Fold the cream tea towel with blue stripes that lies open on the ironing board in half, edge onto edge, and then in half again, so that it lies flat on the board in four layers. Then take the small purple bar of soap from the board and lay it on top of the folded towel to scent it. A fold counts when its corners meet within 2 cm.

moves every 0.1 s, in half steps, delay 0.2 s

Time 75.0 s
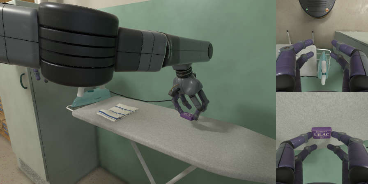C516 R556567415530593523440500580053t522463676i522536676m478526674r478474674e477499313 L384539455500600500418500558055t522537676i522463676m478463676r478537676e281482480

R414490558m500504501r500496501
R415494560t500505499i500492498m500500501r500500501
R415496560t500506499m500498500r500502500
R413498561
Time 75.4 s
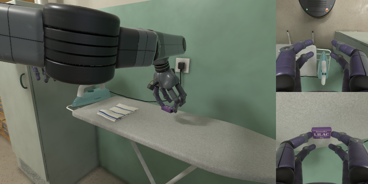C516 R535563429530593523440500580054t522463676i522536676m478531675r478469675e477498315 L384539455500600500418500558055t522537676i522463676m478463676r478537676e281482480

R415498560i500493499m500499500r500501500
R415502560t500504499i500494499m500501500r500499500e501504543
R415504560i500495499m500502500r500498500e500502548
R413504561i500496499m500503500r500497500
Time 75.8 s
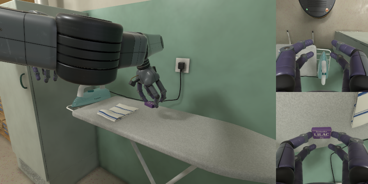C516 R518563441530593523440500580054t522463676i522536676m478529675r478471675e477500322 L384539455500600500418500558055t522537676i522463676m478463676r478537676e281482480

R414504558t500503499
R416508558t500504499i500494499m500501500r500499500
R418512557t500507499i500489498m500496499r500504499
R421516554t500510498i500485497m500491498r500509498
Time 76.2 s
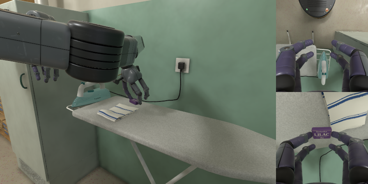C516 R497564456530593522440500580055t522463676i522537676m478532675r478468675e477502333 L384539455500600500418500558055t522537676i522463676m478463676r478537676e281482480

R430520548t500511498i500484497m500490498r500510498
R449538534t500509498i500487497m500495499r500505499
R468552521t500507498i500490498m500501500r500499500
R486554508t500505499i500492498m500505501r500495501
